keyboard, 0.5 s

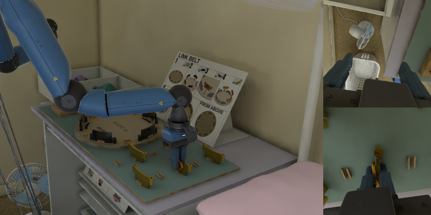R 64 610 1149, 1 100 0, 82 -1 57, 14. L -507 525 1856, 0 100 0, 57 0 -82, 94. Base. Camera 648, 1 34 94, 100 -2 0

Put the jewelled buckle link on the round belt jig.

R> r28 w1 x14
